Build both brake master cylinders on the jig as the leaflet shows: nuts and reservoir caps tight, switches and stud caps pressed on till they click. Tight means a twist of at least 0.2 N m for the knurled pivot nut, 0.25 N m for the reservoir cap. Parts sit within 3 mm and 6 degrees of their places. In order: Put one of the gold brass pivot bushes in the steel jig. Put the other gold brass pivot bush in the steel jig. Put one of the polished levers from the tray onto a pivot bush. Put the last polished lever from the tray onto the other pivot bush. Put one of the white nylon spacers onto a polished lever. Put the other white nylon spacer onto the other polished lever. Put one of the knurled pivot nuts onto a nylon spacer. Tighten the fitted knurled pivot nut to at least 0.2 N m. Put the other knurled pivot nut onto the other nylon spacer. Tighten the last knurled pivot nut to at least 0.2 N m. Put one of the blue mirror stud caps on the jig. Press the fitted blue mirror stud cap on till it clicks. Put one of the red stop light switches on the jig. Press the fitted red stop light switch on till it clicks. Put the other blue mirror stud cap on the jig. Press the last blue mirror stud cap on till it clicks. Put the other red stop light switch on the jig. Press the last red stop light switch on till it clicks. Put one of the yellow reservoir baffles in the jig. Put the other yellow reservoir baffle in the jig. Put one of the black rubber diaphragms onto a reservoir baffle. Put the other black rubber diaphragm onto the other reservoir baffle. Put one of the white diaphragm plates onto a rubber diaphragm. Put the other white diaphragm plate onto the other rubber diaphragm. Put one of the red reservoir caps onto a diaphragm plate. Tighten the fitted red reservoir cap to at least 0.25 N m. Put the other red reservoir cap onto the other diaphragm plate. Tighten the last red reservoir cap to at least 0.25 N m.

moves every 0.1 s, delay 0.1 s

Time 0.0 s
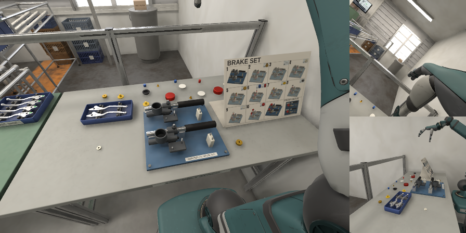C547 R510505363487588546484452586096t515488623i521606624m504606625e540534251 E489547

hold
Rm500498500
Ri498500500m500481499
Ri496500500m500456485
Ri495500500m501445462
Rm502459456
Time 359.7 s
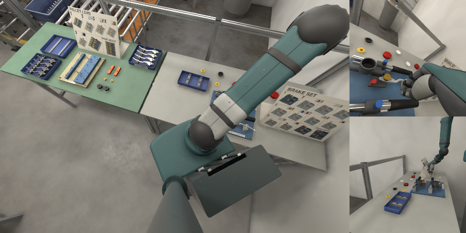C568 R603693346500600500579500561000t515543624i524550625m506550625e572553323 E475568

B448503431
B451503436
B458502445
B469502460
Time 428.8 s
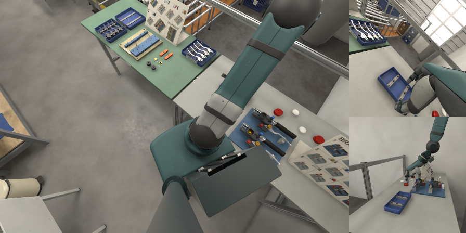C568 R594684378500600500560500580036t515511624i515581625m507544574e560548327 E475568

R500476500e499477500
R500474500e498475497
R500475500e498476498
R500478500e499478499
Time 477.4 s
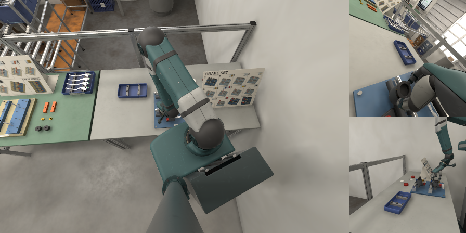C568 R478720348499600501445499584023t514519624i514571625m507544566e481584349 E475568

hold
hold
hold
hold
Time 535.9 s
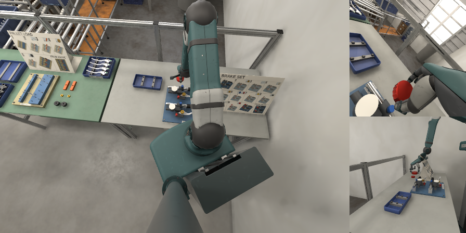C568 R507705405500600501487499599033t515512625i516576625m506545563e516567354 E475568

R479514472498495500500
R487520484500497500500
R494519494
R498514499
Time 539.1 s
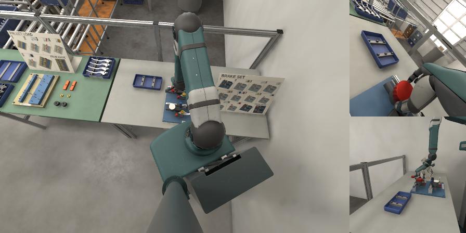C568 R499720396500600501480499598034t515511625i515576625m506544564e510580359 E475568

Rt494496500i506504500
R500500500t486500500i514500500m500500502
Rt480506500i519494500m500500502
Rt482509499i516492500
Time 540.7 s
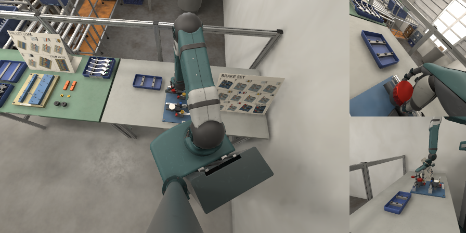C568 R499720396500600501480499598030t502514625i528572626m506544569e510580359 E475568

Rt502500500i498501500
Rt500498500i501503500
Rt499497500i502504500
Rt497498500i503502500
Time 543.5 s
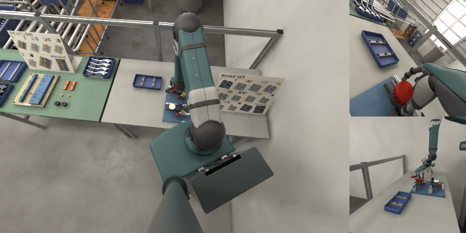C568 R499720396500600501480499598036t504510625i526578626m506544569e510580359 E475568

Rt501502500i499502500m500500502
Rt507502499i493504499m500499505
hold
hold
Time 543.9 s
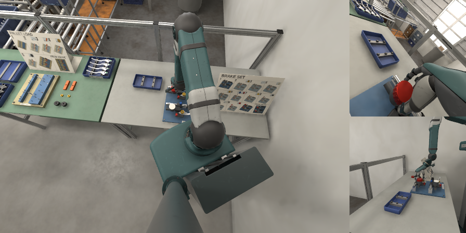C568 R499720396500600501480499598038t513510625i517583625m506543573e510580359 E475568

R497500498499499500500t505494499i498506500
R494499497t503493500
R493498496500498500500t501495500
R494499495t499502500i500498500
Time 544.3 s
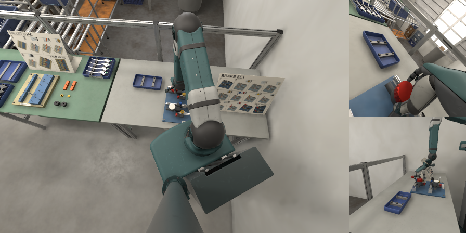C568 R497720395500600500479500598047t517504624i515588625m506543574e509580359 E475568

R496500490500499500500t498504500
R499500486
R505500492500501500500
R512500500499503500500
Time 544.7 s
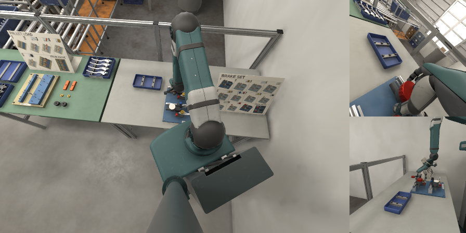C568 R497720391500600500478500597044t515508624i515589625m506543574e508579358 E475568

R517500502499504500500i499495500
R519499501500505500500i499493500
R520500497500505500500i499491501
R518500496500504500500i499489501
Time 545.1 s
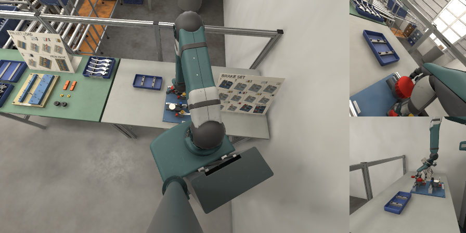C568 R503720392500600500484500599044t515508624i515591625m506543574e513579359 E475568

R509500506i500489501
R499500518i500490500
R491500522500499500500
R488501517500498500500i500503500
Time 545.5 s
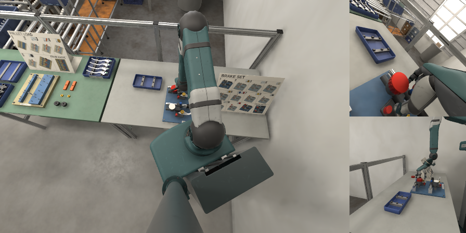C568 R504720398499600500485500599039t515508624i515580625m506543574e514580360 E475568

R486501506500497500500i501505500
R485500498500496500500i501505500
R483500497500496500500t503504501
R483499499500496500500t504506501i500501500
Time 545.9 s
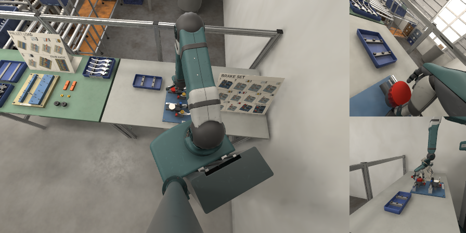C568 R498720398500600499480501598046t512503624i515585625m506543574e510580359 E475568

R483499503500496500500t505507501
R485499504501497500500t504508501
R493499494t502509500
R502500482t500508500
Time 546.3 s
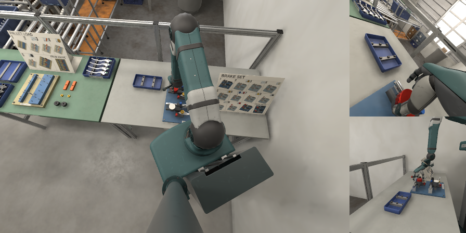C568 R493720399500600500476500597043t517506625i515585625m506543574e507580358 E475568

R509500478t499503500
R512500482500502500500t498498500
R513500493500503500500t498496500
R515500502499504500500
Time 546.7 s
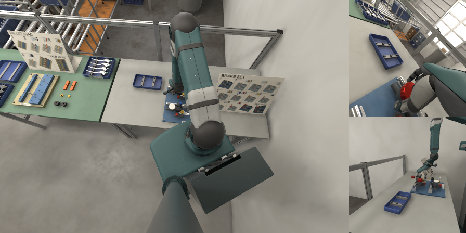C568 R496720391500600500478500597041t516511625i516589625m506543574e508579358 E475568

R519500503499504500500
R521500500500505500500i498493501
R520500496500505500500i498490501
R516500496500504500500i499489501
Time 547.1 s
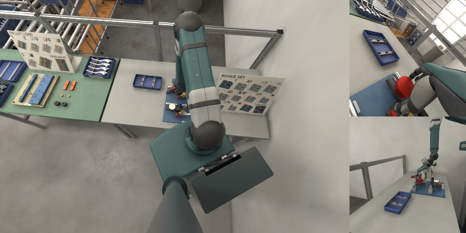C568 R503720392500600500484500599045t515508625i515592625m506543574e513579359 E475568

R508501506i500488500
R499501518i501490500
R492501522499499500500
R488501518499498500500i501503500
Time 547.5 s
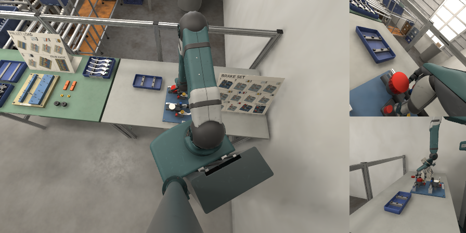C568 R505720397500600500486500599039t515508625i514580625m506543574e514580360 E475568

R486500507500497500500i501505500
R485499499501496500500i500505500
R483499498501496500500t504505500i500503500
R482499500500496500500
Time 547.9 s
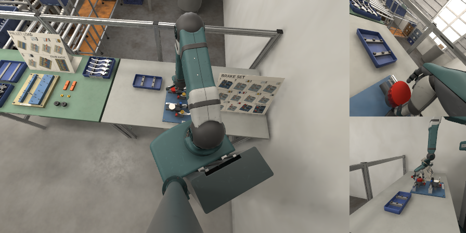C568 R499720399500600499481501598046t512503624i515584626m506543574e510580359 E475568

R483499503500496500500t505508500
R485499504500497500500t503509500
R493499494t502510500
R501499482t500509500
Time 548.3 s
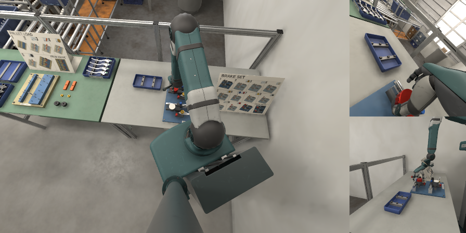C568 R493720399500600499476501597044t517506624i515585625m506543574e507580358 E475568

R508500478t499505500
R511501482500501500500t498498500
R513501493500503500500t498496500
R515501501500504500500
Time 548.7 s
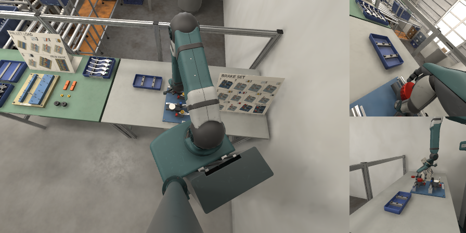C568 R497720391500600500478500598041t516510624i516589625m506543574e508579358 E475568

R519500503500505500500i499495500
R520500500500505500500
R520500496500505500500i499491500
R517499496500504500500i499489500
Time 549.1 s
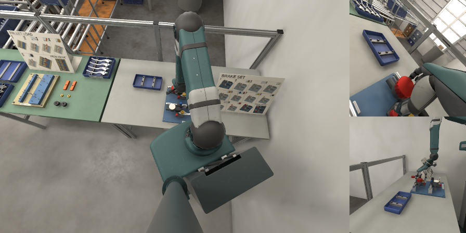C568 R503720392499600500484500599044t515508624i515592625m506543574e513580359 E475568

R509499506i500489500
R501499517i501490500
R498500516
Ri500502500
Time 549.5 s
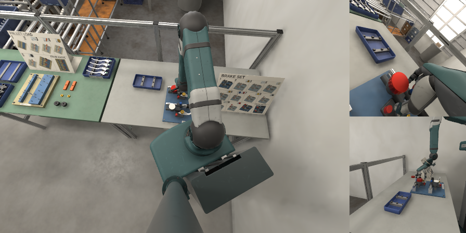C568 R505720397500600500486500599038t515508624i515580625m506543574e515580360 E475568

Ri500505500
hold
R499500501
R495501507500499500500
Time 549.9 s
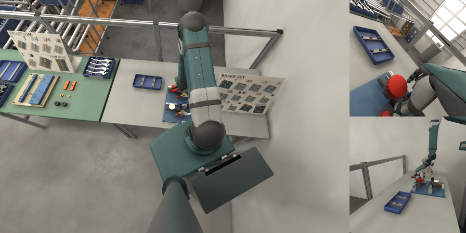C568 R505720397500600500486500599040t515509624i515585625m506543574e514580360 E475568

R490501511500497500500
R486501506500496500500
R484500499500496500500i500501501
R483500497500496500500
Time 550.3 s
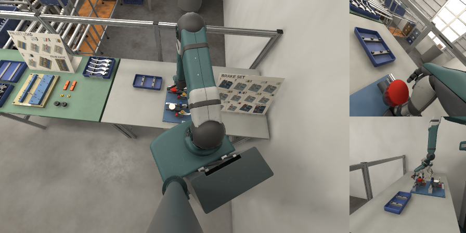C568 R501721399500600500482500598045t512504624i515585625m506543574e511581360 E475568

R482500499500496500500t505506501
R483500503500497500500t505508501
R484500504500497501500t504509501
R492499495t502510501
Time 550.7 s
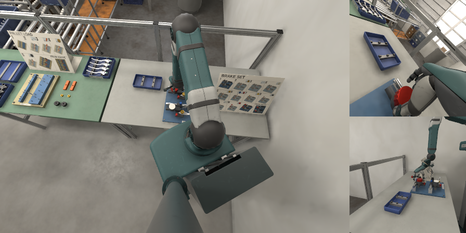C568 R493721399500600499476501597045t517505624i515586626m506543574e507581359 E475568

R501499483
R508499478500501500500t499504500
R512500481500502500500t498498500
R514501493500503500500t498496500
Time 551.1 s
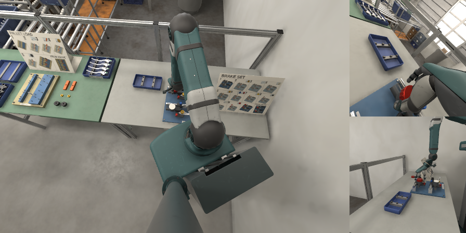C568 R496720392500600500477500597039t517512625i515587626m506543574e507580359 E475568

R516501502500504500500
R519501503500504500500i499495500
R521501500500504500500i499493500
R520500496499505500500i499491500
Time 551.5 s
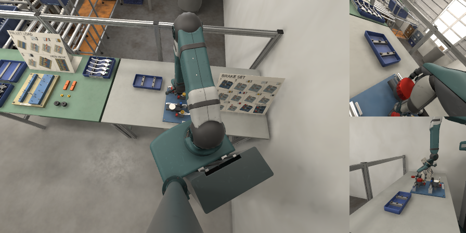C568 R502721392500600500482500598044t515508625i515592625m506543574e512580359 E475568

R517500496499504500500i500490500
R508500506i500489500
R499500518i501491500
R492500522500499500500i501496500
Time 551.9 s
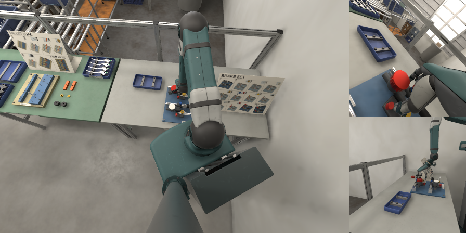C568 R506721394500600500486500599040t515508625i515582625m506543574e514580360 E475568

R489500517500498500500i500503500
R486500507500497500500i500505500
R484500499500496500500
R482499497501496500500t504504500
